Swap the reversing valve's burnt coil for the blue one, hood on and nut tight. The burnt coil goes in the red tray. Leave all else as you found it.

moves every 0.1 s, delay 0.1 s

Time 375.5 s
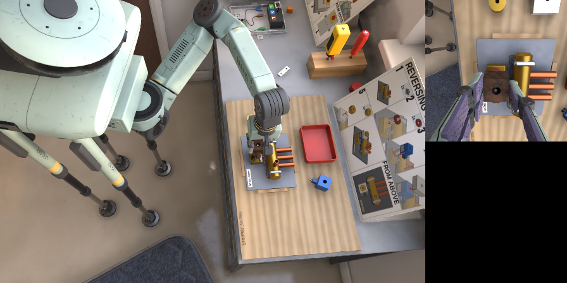C566 R534736353500600500600500508036e499690435

R500493501
R500494501
R501495501
R501494501
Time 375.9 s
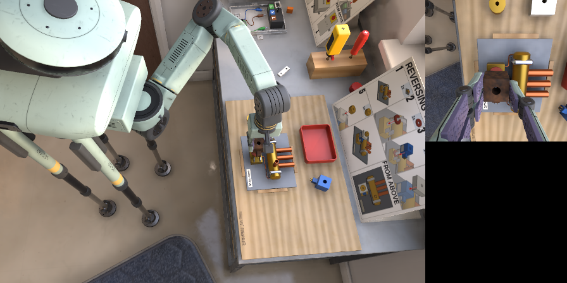C566 R534733353500600500600500508036e498689435

R500494501
R500494500
R500494500
R500494499
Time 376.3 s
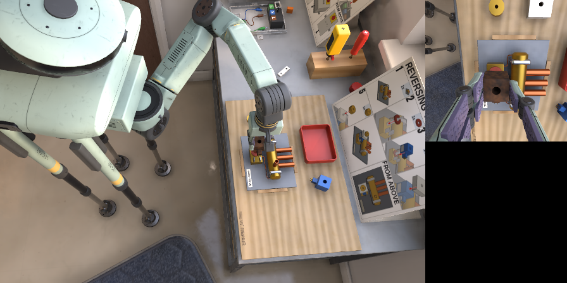C566 R534731353500600500600500508036e498688434

R500494500
R500494500
R500494500
R500494500
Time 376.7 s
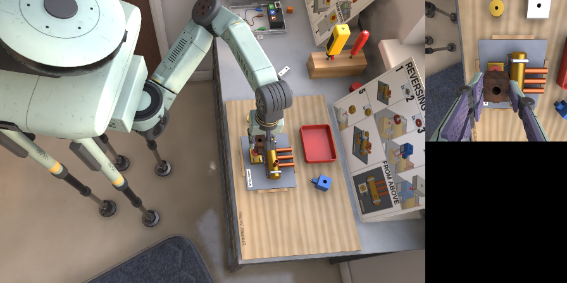C566 R534729353500600500600500508036e498687434

R500494500
R500494500
R500494500
hold
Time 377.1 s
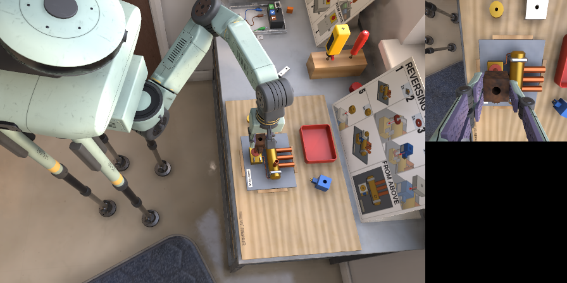C566 R534726353500600500600500508036e498686433

R499498500
hold
hold
hold
R508499500500505500500
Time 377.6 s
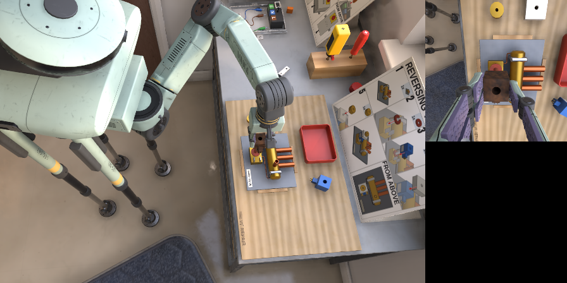C566 R534726353500600500600500508036e498686433

R515497499500511500500
R518496499499514501500
R518496499500514500500
R518498501500515500500
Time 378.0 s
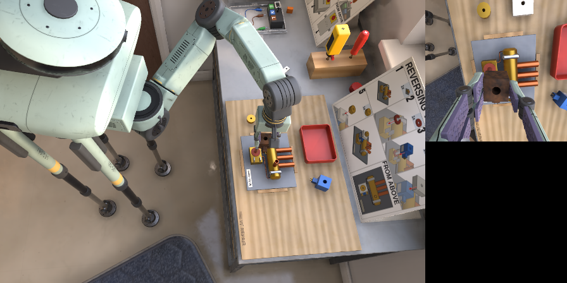C566 R539725353499600500600501495036e501688431

R519500503500516499500
R519501504500517499500
R519501504500517499500
R519501504500517500500
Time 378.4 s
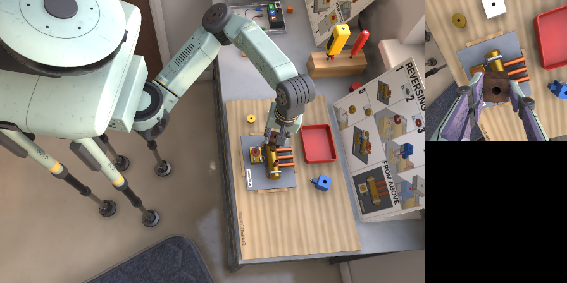C566 R547724354500600500596500472036e506692429

R520501504500517500500
R520502505500517500500e505501496
R519502505500517499500e500494496
R519501505500517499500
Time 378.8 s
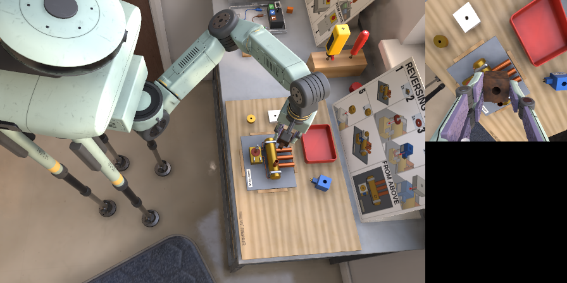C566 R554725355499600499588501452036e510695427

R520501504500517499500
R520501503500517500500
R519501503500517500500
R518501503500517499500e504497494
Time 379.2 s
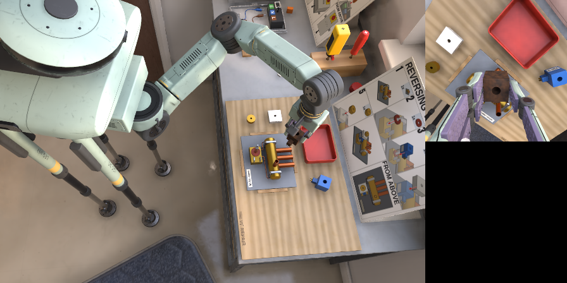C566 R562726357499600499573500432036e512696425

R519502502500517499500e501491494
R519501503500517499500
R518501504500517500500
R518501505500517500500
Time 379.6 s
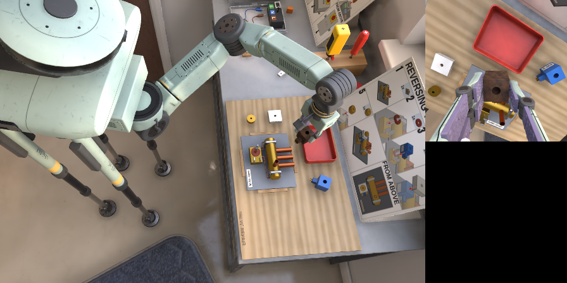C566 R571726359500600500552500414036e514695422

R519502504500517499500
R521509504500517499500
R522517503500517500500e506504493
R524522502500517500500e505500492
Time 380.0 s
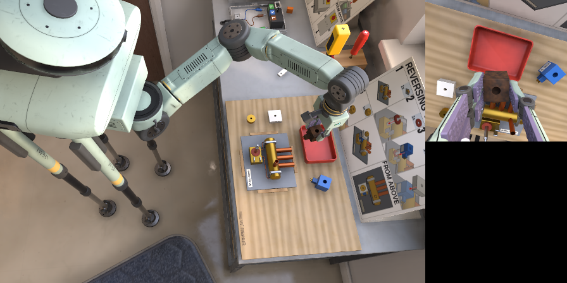C566 R579728361500600500529500404036e518698419

R523520502500516499500
R515518501500510499500
R506517500
R500516499
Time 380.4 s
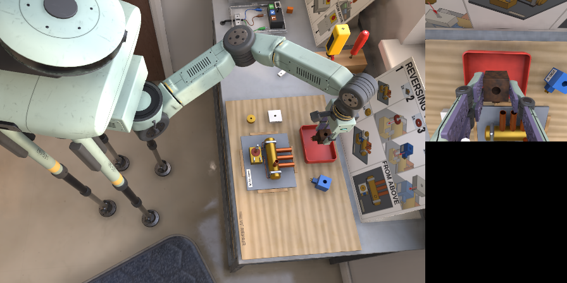C566 R587736361499600500509500400036e520700416

R499516500
R499516500
R499515500
R499510500
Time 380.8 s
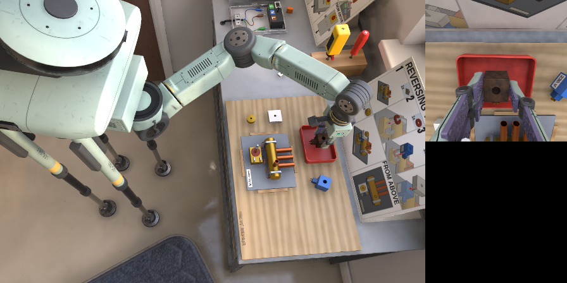C566 R588743361500600500508500400036e520703418

hold
hold
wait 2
R500501500
hold
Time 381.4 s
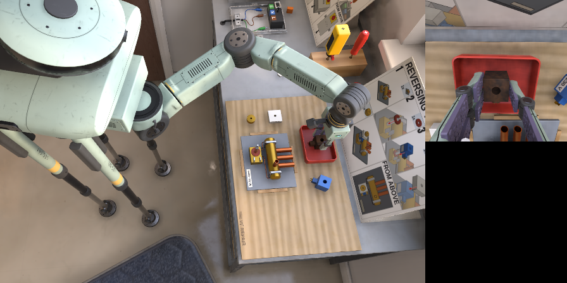C566 R587746361500600500508500400036e520704419

R499502500
R499502500
R500502500
hold
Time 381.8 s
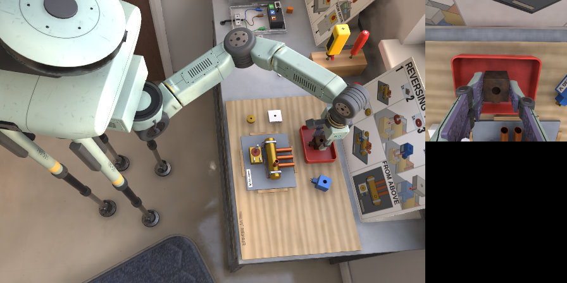C566 R587747361500600500508500400036e520705419

R500501500
R500502500
R500502500
R500502500
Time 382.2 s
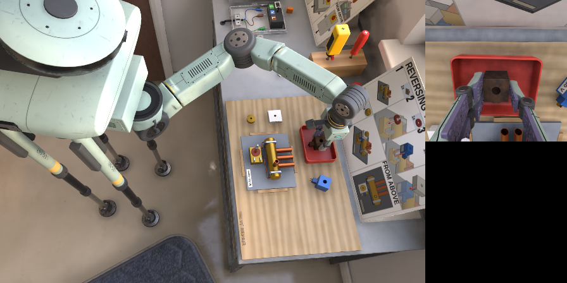C566 R587748361500600500508500400036e520705419

R500502500
R500503500
R500500500
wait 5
R500500500500500500515
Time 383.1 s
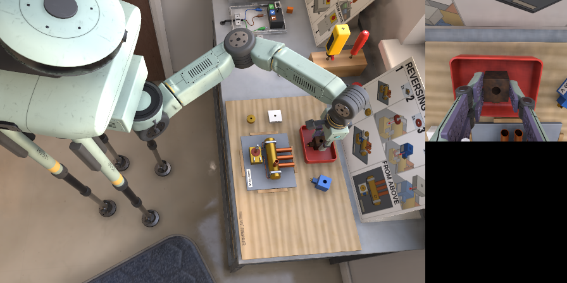C566 R587748361500600500508500400036e520705419

hold
hold
hold
hold
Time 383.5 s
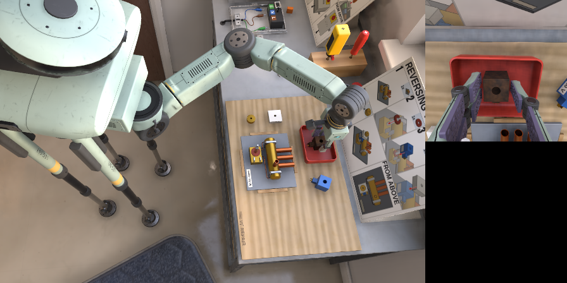C566 R587748361500600500508500400048e520705419

hold
R500496500
R499488500
R499482499
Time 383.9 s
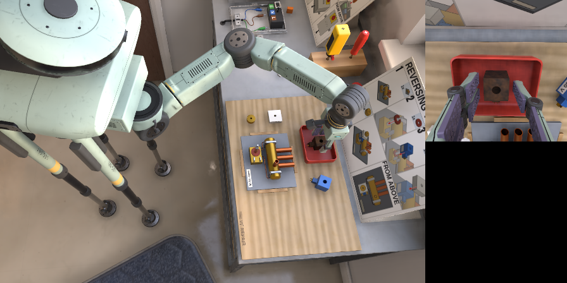C566 R587747361500600500508500400051e520705419

R499480499
R500485500
hold
R500498500
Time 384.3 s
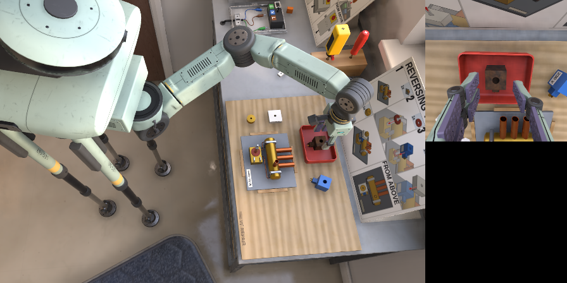C566 R587740361500600500508500400051e520702418

hold
hold
R500493483500507500505
R500488466500514500500
R499489460500516499500
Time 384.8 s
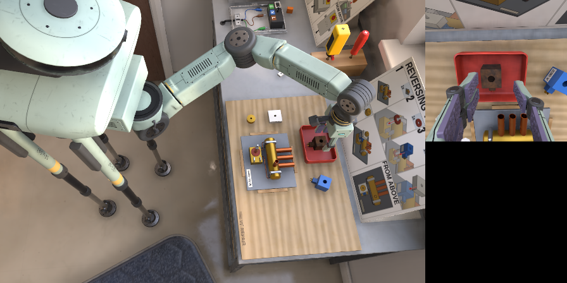C566 R587738357500600499502499400055e521701416

R499496466500515499497
R499499471500514500500
R499500470500514500500
R499500470500514500500
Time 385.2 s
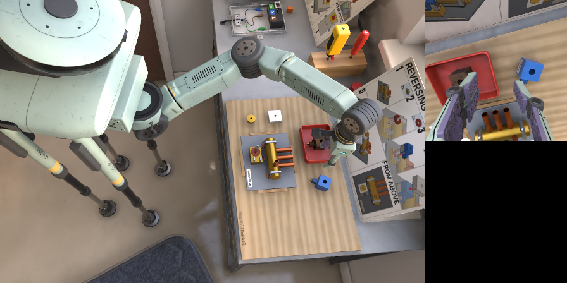C566 R587736344500600500482500402053e526700406

R499501471500514500500
R499504476500511500500
R500507482500507499500
R500509485500505500500
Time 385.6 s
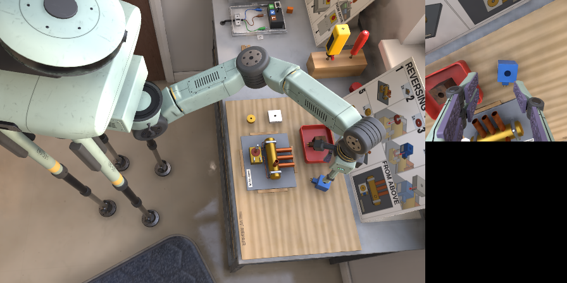C566 R586737332500600500463500407053e529700398

R499508487500505500500
R499505492
R500502497
hold
